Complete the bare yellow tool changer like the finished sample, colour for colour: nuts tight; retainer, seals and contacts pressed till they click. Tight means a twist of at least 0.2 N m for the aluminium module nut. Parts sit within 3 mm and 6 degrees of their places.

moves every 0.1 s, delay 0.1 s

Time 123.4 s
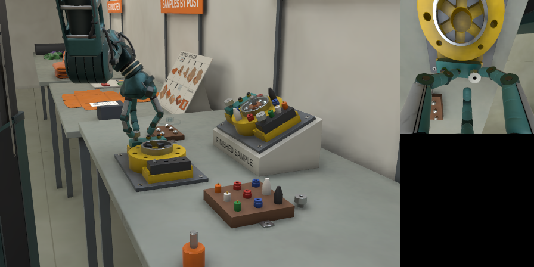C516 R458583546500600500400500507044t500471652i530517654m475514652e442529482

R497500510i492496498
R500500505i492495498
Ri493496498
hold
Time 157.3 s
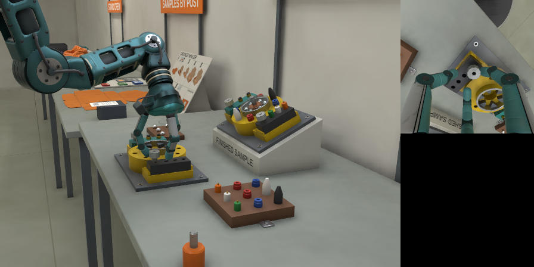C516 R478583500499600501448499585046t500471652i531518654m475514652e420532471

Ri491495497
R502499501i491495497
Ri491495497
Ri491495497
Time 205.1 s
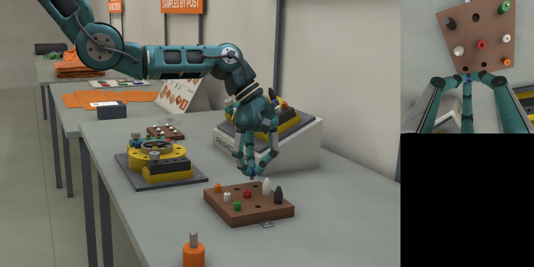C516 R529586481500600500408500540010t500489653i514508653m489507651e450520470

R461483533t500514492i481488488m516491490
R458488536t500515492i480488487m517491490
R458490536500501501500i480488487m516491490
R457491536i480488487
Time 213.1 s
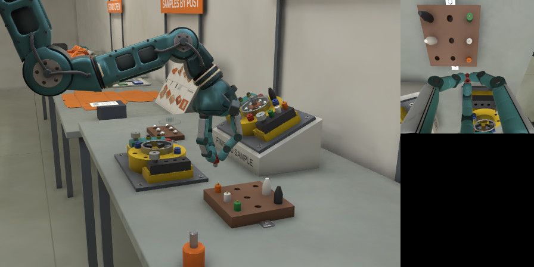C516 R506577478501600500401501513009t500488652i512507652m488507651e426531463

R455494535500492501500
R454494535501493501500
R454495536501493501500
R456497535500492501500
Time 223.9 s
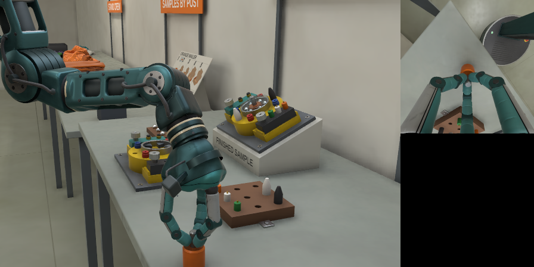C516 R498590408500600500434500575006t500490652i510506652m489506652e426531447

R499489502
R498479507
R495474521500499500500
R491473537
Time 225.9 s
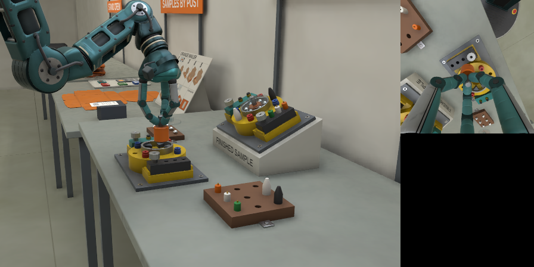C516 R477564507501600499424501565006t500490652i510506652m489506652e420532472

R491506540501498501500
R494513528
R497515515
R499513505
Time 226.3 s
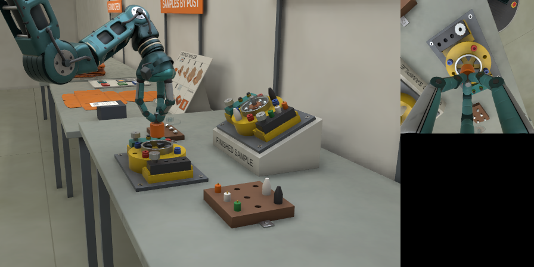C516 R473568522500600499422500563006t500490652i510506652m489506652e422529482

R500507500
hold
hold
Ri469483475
Ri469483475
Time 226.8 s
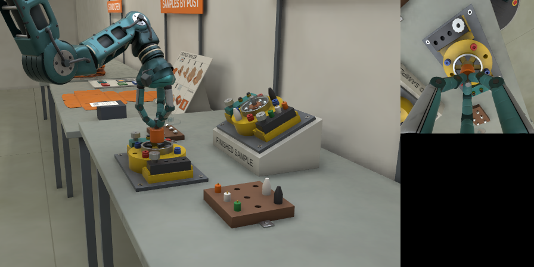C516 R473571523500600500422500563006t500490652i510506652m489506652e422529482

Ri469483475
Ri469483475
Rt500524485i469483475
Ri469483475
Ri469483475
Ri469484475
R499500500i469484475
Ri469484475
Ri468484475
Ri468484475
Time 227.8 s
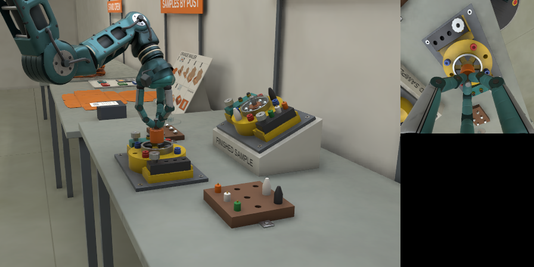C516 R473572523500600500422500563006t500490652i510506652m489506652e422529482

Ri468484475
R500500500i468484475
R500501500i468484475
R499503500i468484475
R499504500i468484475
R499505500i468484475
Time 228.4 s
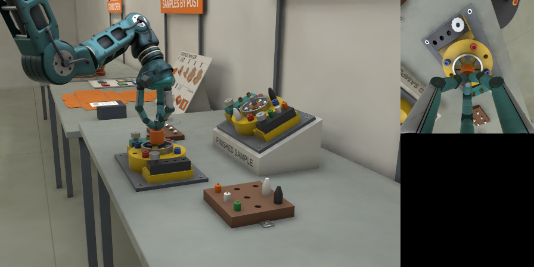C516 R473572523500600500422500563006t500490652i510506652m489506652e421529482

R500505500i468484475
R500505500i468484475
R500504500i468484475
R499504500i468484475
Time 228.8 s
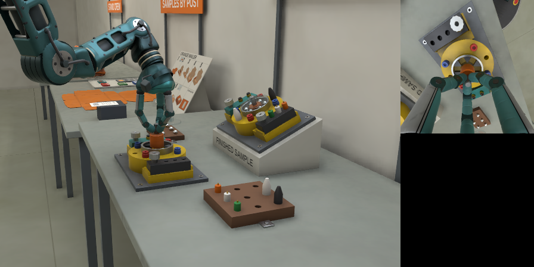C516 R472575523500600500422500563006t500490652i510506652m489506652e421529481

R499503499i468484475
R500503499i468484475
R500503500i468484475
R500503500i468484475m532482474
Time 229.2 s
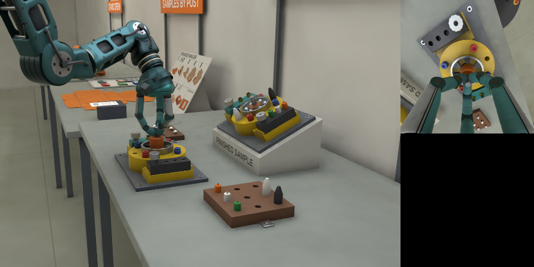C516 R472577523500600500422500563006t500490652i510506652m489506652e421529481

R500503500i468484475m532482474
R500504500i468484475m532482474
R499504500i468484475m532482474
R499504500i468484475m532482474
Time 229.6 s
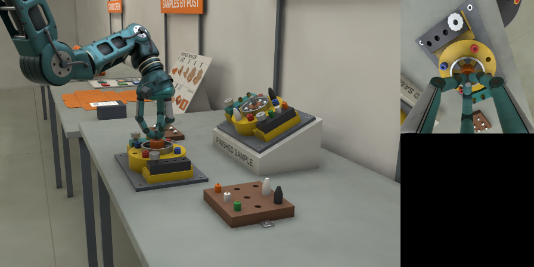C516 R472579523500600500422500563006t500490652i510506652m489506652e421529481

R500504500i468484475m532482474
R500504500i468484475m532482474
R500504500i468484475m532482474
R500503500i468484475m532482474
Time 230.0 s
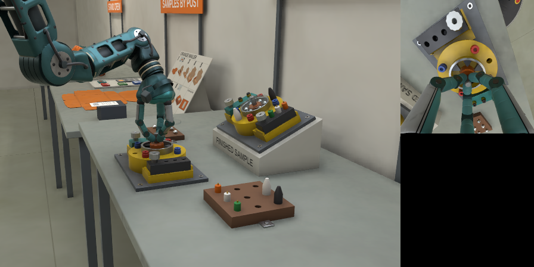C516 R472581523500600500422500563006t500490652i510506652m489506652e421529480

Ri468484475m532482474
Ri468484475m532482474
R499499500i468484475m532482474
Ri468484475m532482474
Ri468484475m532482474
R500500500t500518489i475488482m525486482
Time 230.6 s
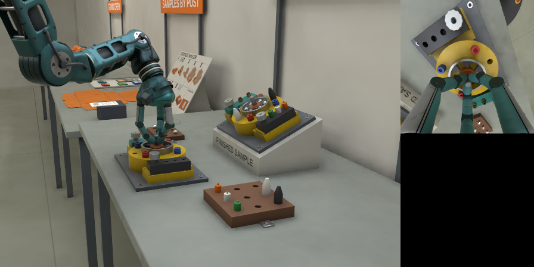C516 R472582523500600500422500563006t500490652i510506652m489506652e421529480

Rt500506497i491496495m509495495
R500501501t500499500i501500500m499500500
Rt500499500
Rt500499500i501501500m499501500
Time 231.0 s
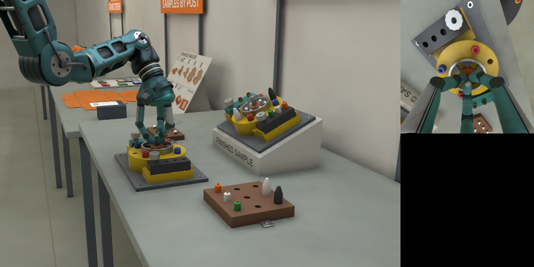C516 R473582523500600500422500563008t500489652i511507652m489507652e421529480

Rt500498500i501501500m498501500
Rt500494499i504503499m495503499
Rt500491500i507504500m494504500
Rt500492500i506503500m495503500
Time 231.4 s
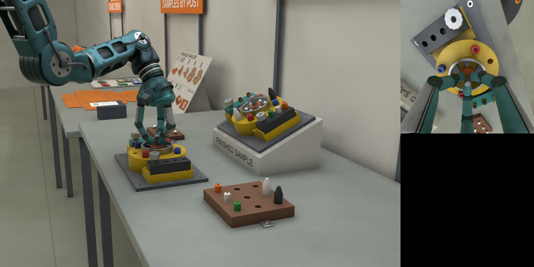C516 R472583523500600500422500563016t500484652i514508652m485508652e421529481

Rt500496500i503502500
hold
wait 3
R500498500
R500489500
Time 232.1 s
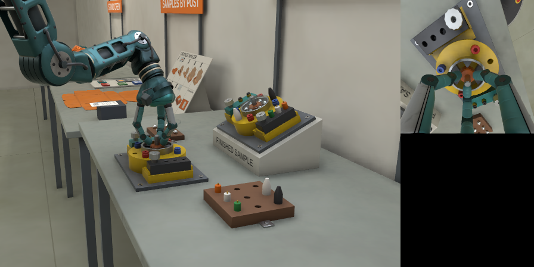C516 R472583523500600500422500563026t500479652i518511652m481511652e421529481

R502480498t500498500i502501500m498501500
R513476489
R526478477500499500500
R536486468500498500500
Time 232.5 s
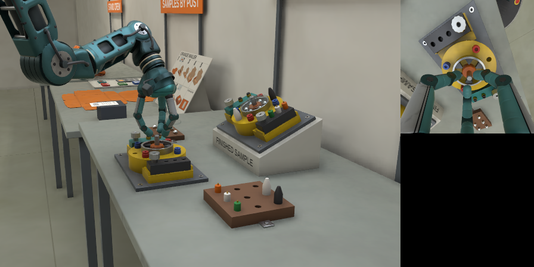C516 R475576521500600500422500563028t500477652i519511652m480511652e422529480

R542495462500498500500
R545501460500498500500
R545504460
R544505460499498499500
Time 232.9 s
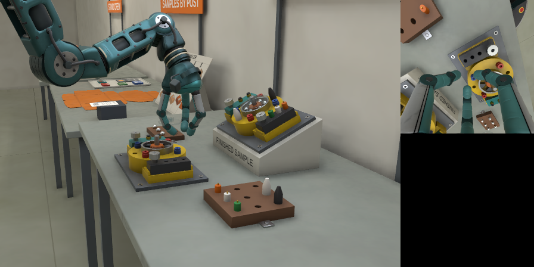C516 R492572506499600501421499561030t500477652i520512652m480512652e428529476

R544505461
R544505461500498499500
R545505461500498499500
R545507462500498499500
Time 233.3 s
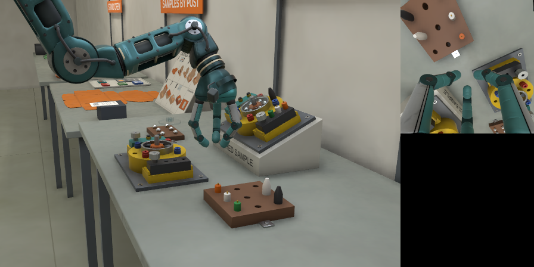C516 R511574488499600500419499559030t500477652i520512652m480512652e438526472

R545509463
R541514465500499499500
R535519470500499499500
R521526482
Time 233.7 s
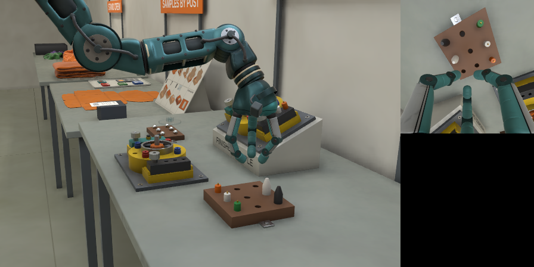C516 R530579472499600501418499557030t500477652i520512652m480512652e452519467

R508529494
R501525500
R499516501t500502500i498499500m502499500
R499509501t500504500i496498500m504498500
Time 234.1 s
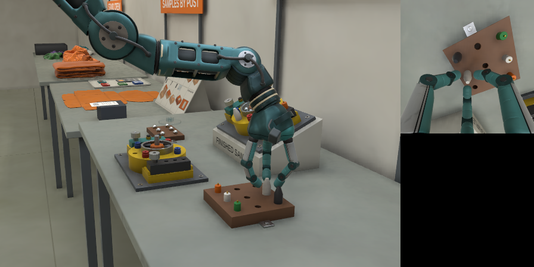C516 R536590467499600500417499556030t500477652i520512652m480512652e459514466

hold
Rt500504500i496498500m504498500
Rt500504500i496498500m504498500
Rt500504500i496498500m504498500
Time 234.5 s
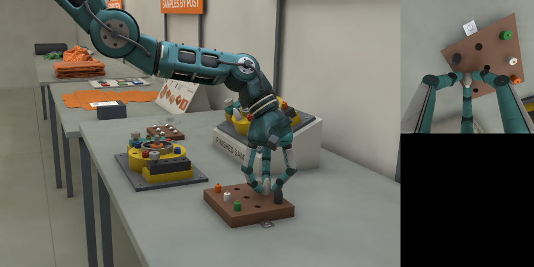C516 R536592467500600500417500556022t500481652i517510652m483510652e459513466

Rt500504500i496498500m504498500
Rt500504500i496498500m505497500
R500500500500499500500t500500499i499499499m502499499
Rt500506497i491495495m509495495
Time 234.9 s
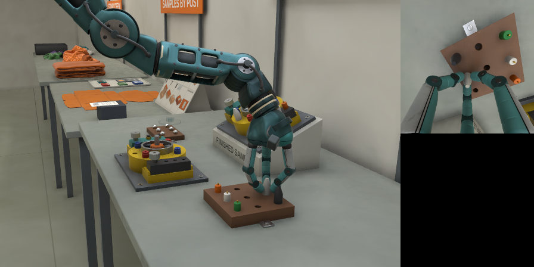C516 R536592467500600500417500556015t500484652i514508653m486508653e459513466

R500501500t500512493i483490489m517490489
Rt500516491i479488486m521488485
R500498500t500515492m521488486
R500489500
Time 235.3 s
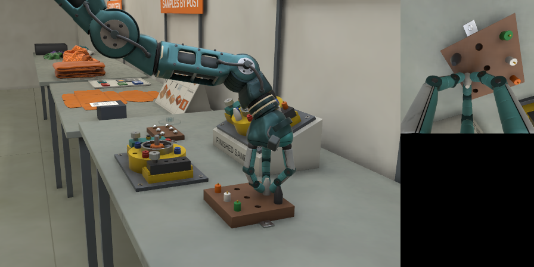C516 R536592467500600500417500556012t500486651i513507652m487507652e459514466

R497480502
R484475511500501500500
R468474520
R457480527500501500500
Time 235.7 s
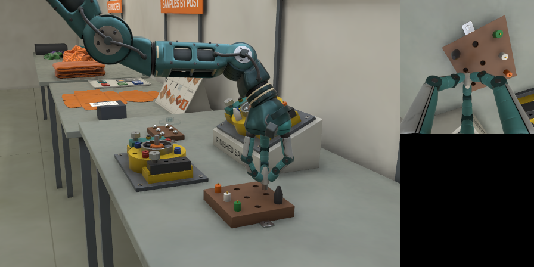C516 R533585469500600500417500556012t500486651i513507651m488507652e454518466

R452487531500502500500
R449491534500502501500
R449493534
R449494533500501501500
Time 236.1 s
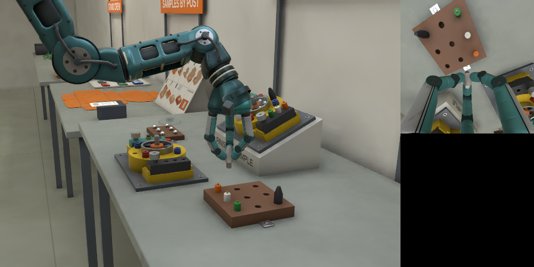C516 R513578482501600500419501558012t500486651i513507651m488507652e437527469

R450494532500502501500
R449494533500502501500
R449494534500502501500
R449494534500502501500
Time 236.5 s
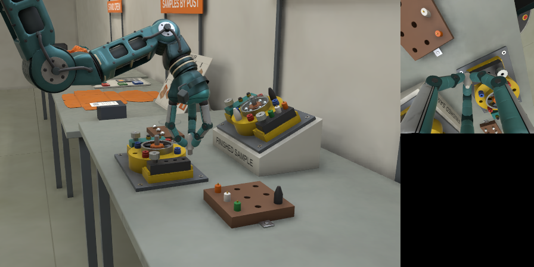C516 R492575496501600500420501560012t500486651i513507651m488507652e423531470

R450494534
R453496532500502501500
R455501530
R464508524
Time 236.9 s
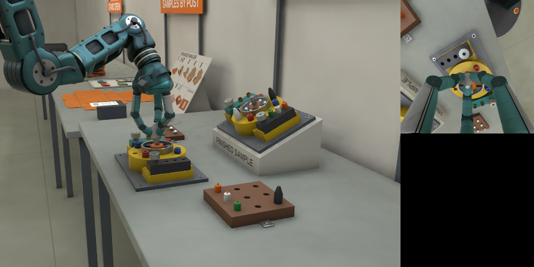C516 R470572510501600500422501562012t500486651i513507651m488507652e416532471

R475514518
R487516510501501501500
R496515503
R500509500500500501500
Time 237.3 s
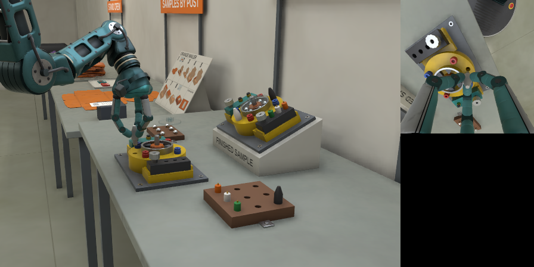C516 R459577518501600500422501563012t500486651i513507651m488507652e413533472

hold
hold
hold
hold
R500501500
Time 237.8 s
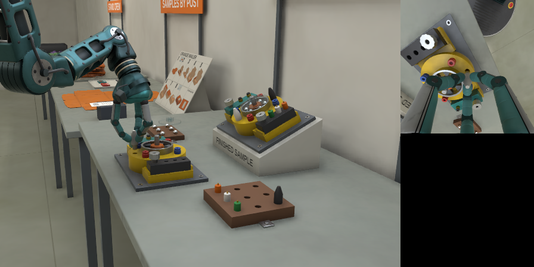C516 R459580518500600500422500563012t500486651i513507651m488507652e413533472

R501503500
R501505500
R500505501
R500505501
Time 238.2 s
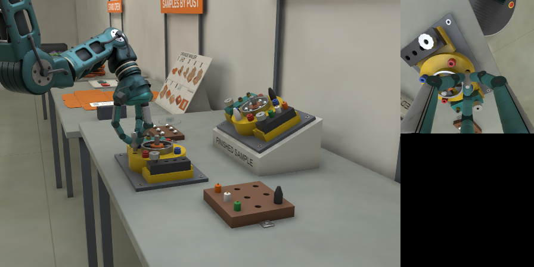C516 R459581518500600500422500563012t500486651i513507651m488507652e413533472

R500504500
R500503500
R500504500
R500505500
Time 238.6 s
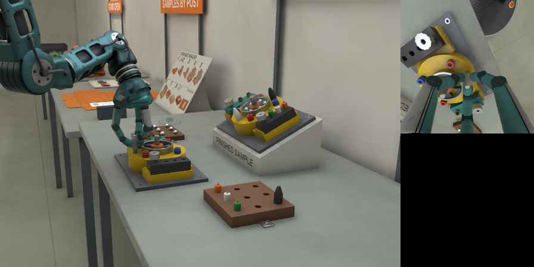C516 R459583518500600500422500563012t500486651i512507651m488507652e413533472

R500505500
R500504500
R500504500
R500504500
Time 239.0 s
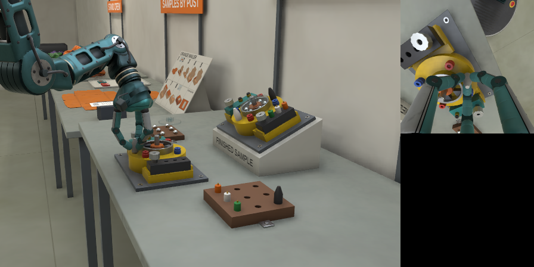C516 R459585518500600500422500563012t500486651i513507651m488507652e413533472

R500503500
R500500500
hold
hold
hold
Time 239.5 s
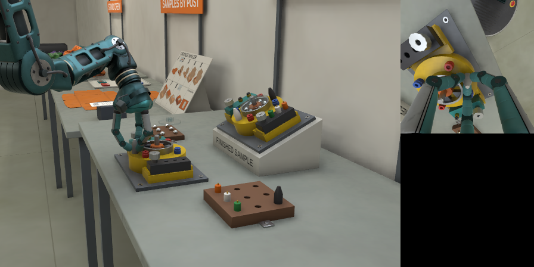C516 R459586518500600500422500563012t500486651i512507651m488507652e413533472

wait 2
Rt500513493i481489488m520489487
Rt500506497i491494495m510495495
R500501500t500499500i500500501m500500501
Ri501500500m499500500
Rt500498500i501501500m499501500
